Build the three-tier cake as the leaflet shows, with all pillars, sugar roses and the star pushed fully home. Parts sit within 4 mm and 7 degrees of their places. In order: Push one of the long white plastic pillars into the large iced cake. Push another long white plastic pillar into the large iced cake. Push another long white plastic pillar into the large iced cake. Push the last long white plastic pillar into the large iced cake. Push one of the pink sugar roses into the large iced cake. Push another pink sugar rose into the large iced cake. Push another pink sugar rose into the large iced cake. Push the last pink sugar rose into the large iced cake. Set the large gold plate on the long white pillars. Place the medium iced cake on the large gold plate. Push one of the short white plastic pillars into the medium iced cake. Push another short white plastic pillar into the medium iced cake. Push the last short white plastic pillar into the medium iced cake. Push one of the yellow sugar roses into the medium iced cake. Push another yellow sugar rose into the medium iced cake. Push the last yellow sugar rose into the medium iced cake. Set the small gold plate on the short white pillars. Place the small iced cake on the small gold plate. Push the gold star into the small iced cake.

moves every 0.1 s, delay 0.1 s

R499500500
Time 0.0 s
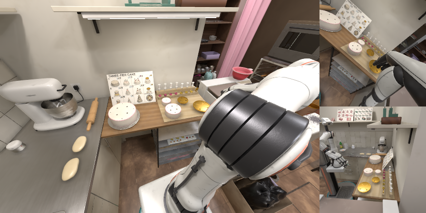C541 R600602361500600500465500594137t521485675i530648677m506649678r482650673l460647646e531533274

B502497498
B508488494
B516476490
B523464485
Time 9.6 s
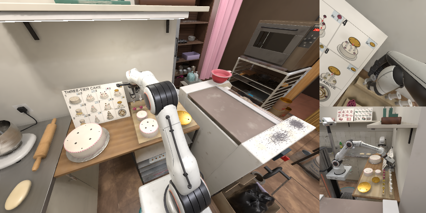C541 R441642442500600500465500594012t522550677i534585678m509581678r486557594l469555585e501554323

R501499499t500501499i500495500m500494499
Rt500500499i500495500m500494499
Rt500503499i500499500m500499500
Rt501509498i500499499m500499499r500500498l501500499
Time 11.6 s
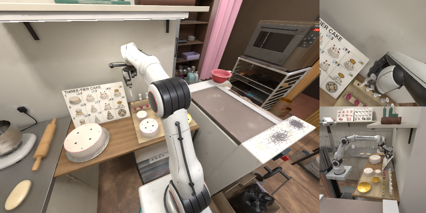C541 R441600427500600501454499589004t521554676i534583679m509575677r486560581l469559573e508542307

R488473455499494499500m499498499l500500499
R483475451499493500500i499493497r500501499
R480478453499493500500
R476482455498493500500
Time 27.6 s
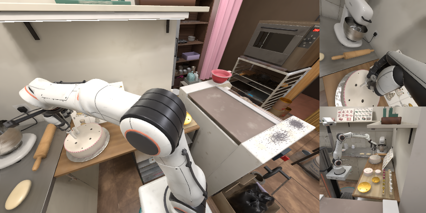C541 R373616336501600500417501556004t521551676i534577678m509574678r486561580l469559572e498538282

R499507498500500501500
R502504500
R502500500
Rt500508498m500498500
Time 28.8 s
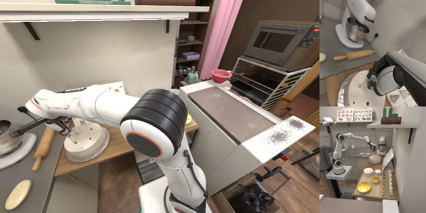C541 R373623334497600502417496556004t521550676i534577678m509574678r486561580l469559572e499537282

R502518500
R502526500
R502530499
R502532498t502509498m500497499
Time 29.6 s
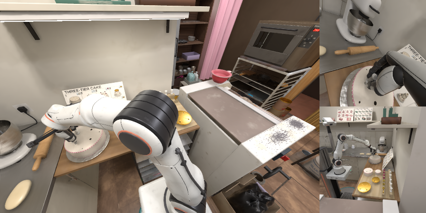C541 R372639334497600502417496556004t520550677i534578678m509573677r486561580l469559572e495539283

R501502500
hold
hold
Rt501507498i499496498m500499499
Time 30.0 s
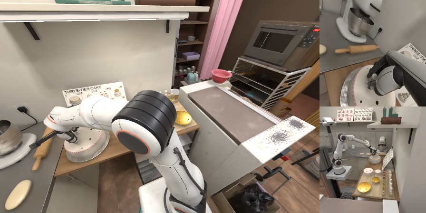C541 R372640334496600502417496556004t520550677i534578678m509573677r486561580l469559572e495539284

R501499500t500502500i500499500
Rt500499500i500501500m500501500
Rt500498500m500501500
Ri500502499m500502500
Rt500498500i500502500m500503500
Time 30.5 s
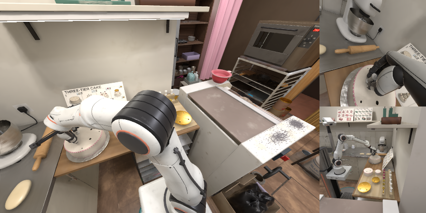C541 R372640335496600502417496556008t520548677i534580679m509574677r486561580l469559572e495540284

Rt500495500i500507500m500508501r500499502l500499502
Rt501490500i499511500m500516501r500500505
Rt501487500i499514500m500519501r500499506l501497507
Rt501489500i500512500m500516500r500499504l501498505
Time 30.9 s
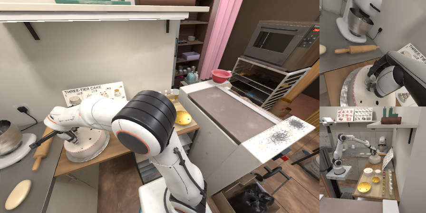C541 R372640335496600502417496556026t521541677i534589678m509586678r486561583l469558574e495540284

Rt500495500i500507500r500496506
Rt500499500r500497505l500500502
Rt500501500r500498505l500500502
Rr500500503l500500502
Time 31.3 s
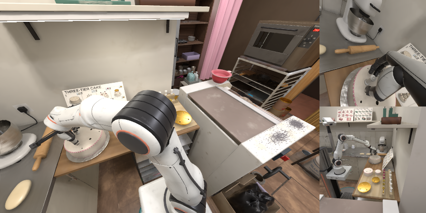C541 R372640335496600502417496556044t521533677i534598678m509599678r486557590l469556580e495540284

R502498500r500500503l501500502
R502492500l501500502
R501484501l501500503
R500475501
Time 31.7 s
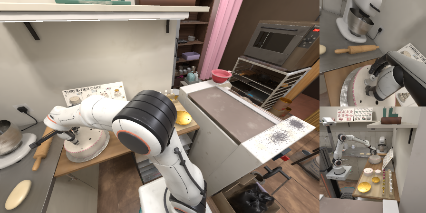C541 R373638335496600502417496556044t521534677i534598678m509599678r486557594l470556582e496539283

R502471501l500499502
R511474506500501500500
R521479514
R532483522500503500500
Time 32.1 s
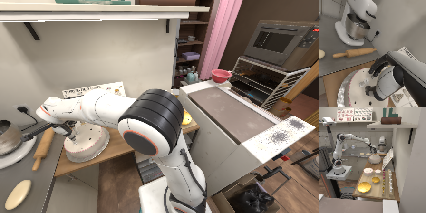C541 R375627337496600502418496557044t521534677i534599678m509599678r486557594l470555585e501537282

R540486528500506500500
R543489532499507499500
R541492535499506499500
R540493538500506499500
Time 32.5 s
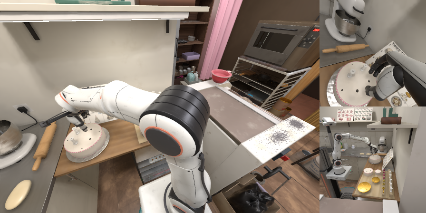C541 R392622350496600501423496563044t521534677i534598678m509599678r486557594l469555585e511534281

R541493539500507498500
R540495540500507498500
R538497540500507499500
R537500540500507499500
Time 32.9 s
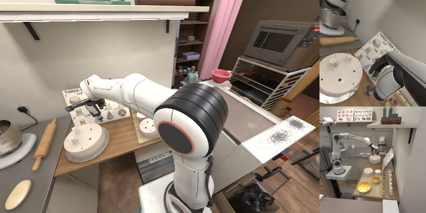C541 R409620367497600501429497571044t521534677i534599678m509599678r486557594l469555585e515534281

R538501540501507499500
R538500541501506499500
R539499542501506499500
R538500544500507499500
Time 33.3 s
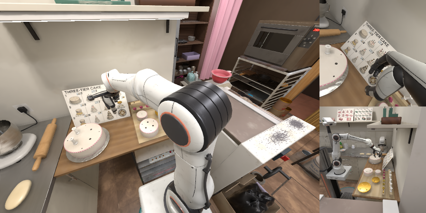C541 R425620385497600501436498577044t521534677i534599678m509599678r486557594l469555585e516534285

R536501544500507499500
R535501545501507498500
R533500545501507499500
R532501546501507499500
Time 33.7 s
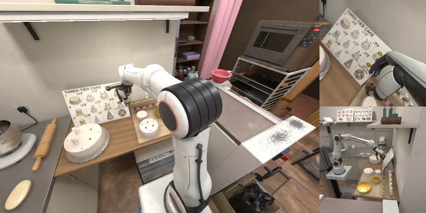C541 R440620405499600500445499583044t521534677i534599678m509599678r486557594l469555585e514536294

R532502546501507499500
R529504546501507499500
R527505546501507499500
R528506545501507499500
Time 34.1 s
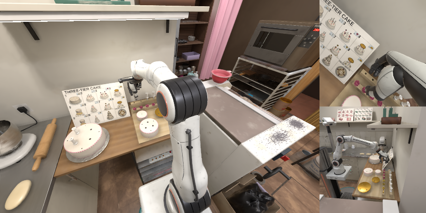C541 R453622426499600499453500588044t521534677i534599678m509599678r486557594l469555585e512541307

R530507544501507499500
R529508542501506500500
R525508539502505500500
R519508531502504499500
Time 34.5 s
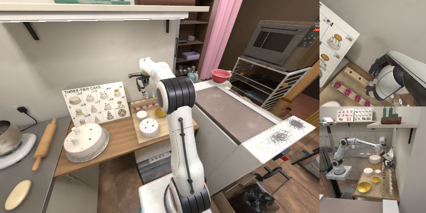C541 R465626445500600499462501592044t521534677i534599678m509599678r486557594l469555585e512549320

R513508522
R507507513
R504506506
R502503501
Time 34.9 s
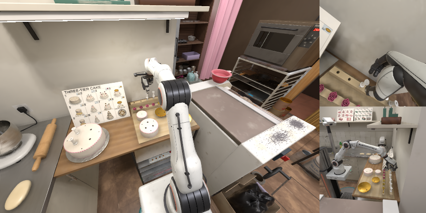C541 R470629454501600499464501593044t521534677i534599678m509599678r486557594l469555585e513553325

hold
R500499499
hold
hold
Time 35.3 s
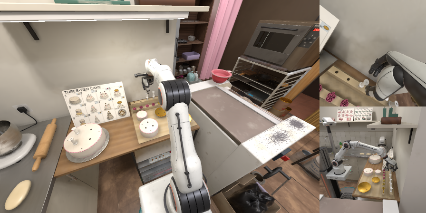C541 R471630454501600500464500593044t521534677i534599678m509599678r486557594l469555585e513553325

hold
R500507498
R500515498
R499522498
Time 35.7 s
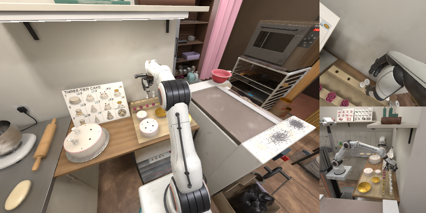C541 R470634454501600500464500593044t521534677i534599678m509599678r486557594l469555585e512554326

R498522498
R499518498
R500511498
R500504498
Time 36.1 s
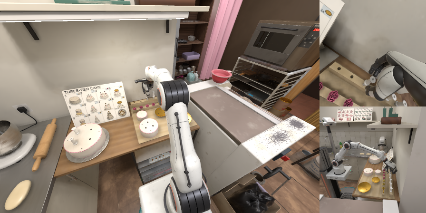C541 R470642454501600500464500593044t521534677i534599678m509599678r486557594l469555585e512555327

hold
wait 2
R501500499t500504500i500496500m500497500
Rt500506500i500494500m500495500
R501500500i500494500m500495500
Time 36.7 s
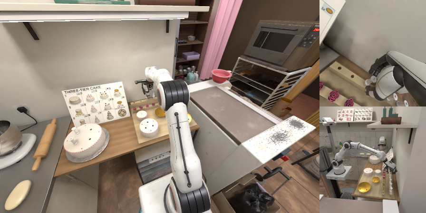C541 R470642453501600500464500593040t521536677i534596678m509597678r486557594l469555585e512554327

Rt500505500i500494500m500495500
Rt500505500i500494500m500495500
Rt500505500i500494500m500495500
Rt500505500i500494500m500495500
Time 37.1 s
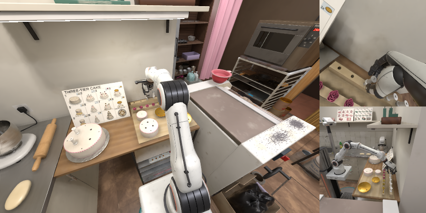C541 R470643454501600500464500593025t521543677i534588678m509590678r486557594l469555585e512555327

Rt500505500i500494500m500495500
Rt500505500i500494500m500495500
Rt500505500i500494500m500495500
Rt500505500i500494500m500495500
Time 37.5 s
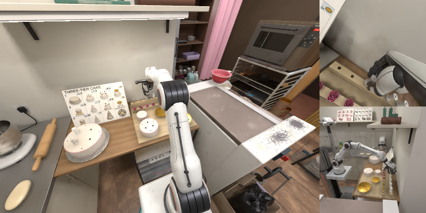C541 R470643454501600500464500593012t522549677i534581679m509584678r486557594l469555585e512555327

Rt500500499i500493500m500495500
R500499499t500500499i500498499m500495500
Rm500495500
R501498499i499497499m500499500
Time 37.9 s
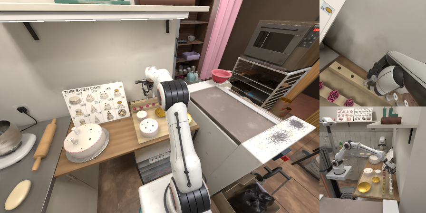C541 R470642454501600500464500593008t521548677i534576679m509578678r486557594l469555585e512555327

R501492499t500506499i499494499m500499499r500501499l501501499
R501483499t500508498m500499498r500500496l501501496
R501472499t501508498r500500496
R501464498m500497499r500500496l501500496
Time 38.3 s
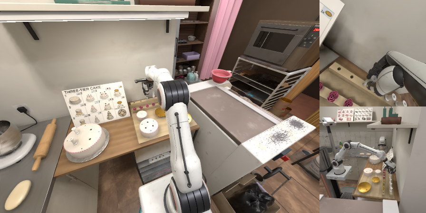C541 R470638454501600500464500593006t521549677i534574678m509578678r486557591l470556582e512553326

R497462492i499495499r500500496l501501496
R492464483500498500500t501508498m499496498r500500496
R483469471500495500500r500501496l500501497
R476473461499493500500t502510498i498495498r499501496l500501497
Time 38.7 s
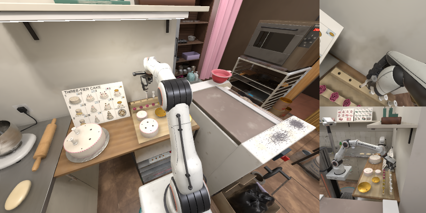C541 R467622449500600501462499593005t521549677i535573679m509577678r487557586l470557578e513548318

R474478457499493500500r499501496l500501497
R474482457499492500500t502510497r499501496l500501497
R473486457499492500500l500501497
R470488456499492500500
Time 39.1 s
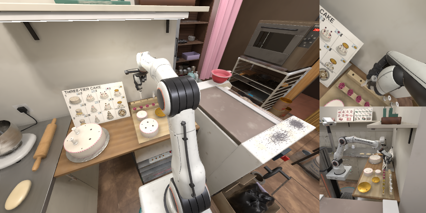C541 R456613431500600501452499588004t521550677i534574679m508578677r486558581l469559574e513541305

R470490456499493500500r500502499
R469492457498493500500
R467493458498492500500
R465495461499492501500r499502499
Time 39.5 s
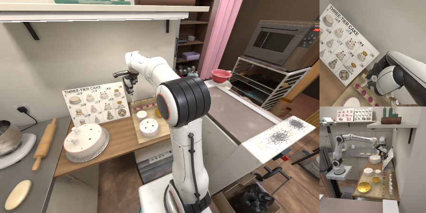C541 R442609412501600501443499582004t521550676i534574679m508578677r486560580l469559572e513537295

R464497460499492501500
R464498459499492500500
R463497460499492500500
R461498460499492501500
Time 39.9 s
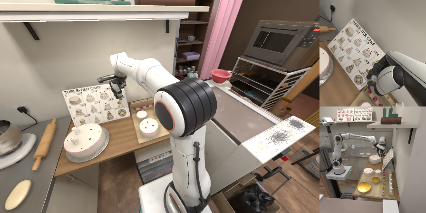C541 R426608395501600501433500575004t521550676i534574679m508578677r485561579l469559572e512536289

R462500462499493501500
R463502464499493501500
R461502466499492501500
R458501466499492501500
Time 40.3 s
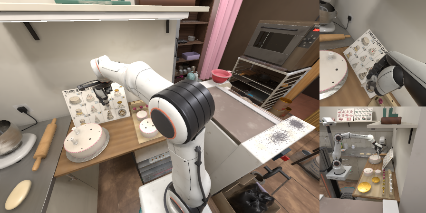C541 R409609378501600501425500567004t521550676i534574679m508578677r485561579l469559572e509536287

R460503469500493501500
R462506472500494501500
R467508478499495501500
R473511483499496501500
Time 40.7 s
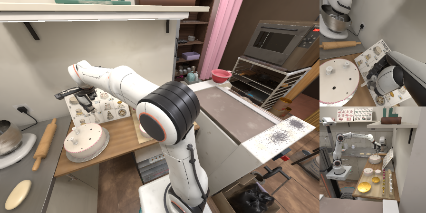C541 R391611365501600501419500559004t521550676i534574679m508578677r485561579l469559572e502538289

R482513489
R489512493
R495510497
R500507499
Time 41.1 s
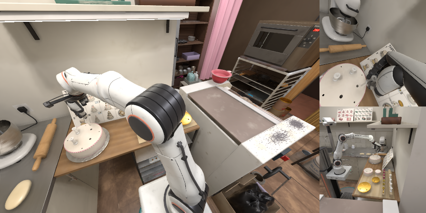C541 R383617361501600500418501557004t521550676i534574679m508578677r485561579l469559572e498539290

R502504499
hold
R501498500500499501500
hold
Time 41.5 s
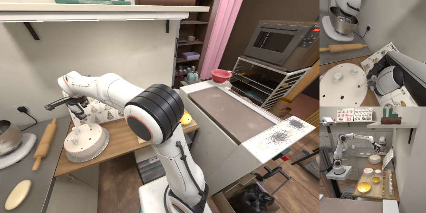C541 R383619361500600500418500557004t521550676i534574679m508578677r485561579l469559572e499539290

hold
hold
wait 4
R503503497
R503507494501500501500
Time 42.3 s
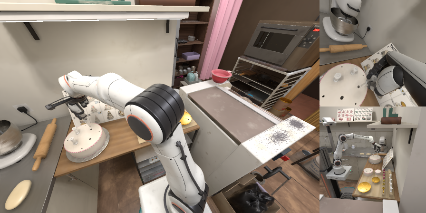C541 R383619361500600500417500556004t521550676i534574679m508578677r485561579l469559572e499539289

R502509494
R502509497
R501511499
R500513499
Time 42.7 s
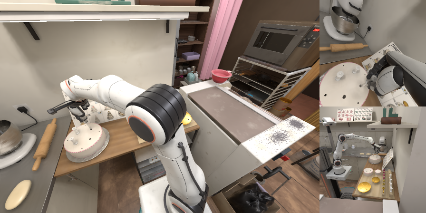C541 R383623359499600501417499556004t521550676i534574679m508578677r485561579l469559572e499539289

R500517499
R502519500
R503521500
R503521499
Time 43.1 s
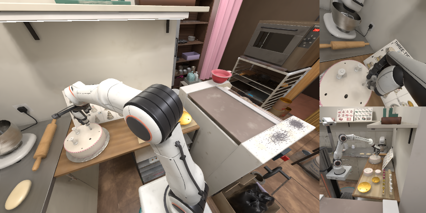C541 R383631359499600501417499556004t521550676i534574679m508578677r485561579l469559572e497540290

R502519499
R501516500
R501511500
R501505500
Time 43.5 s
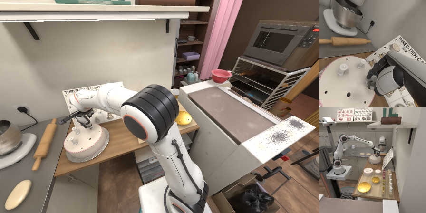C541 R383640359499600501417499556004t521550676i534574679m508578677r485561579l469559572e496541291

R501501499
hold
hold
hold
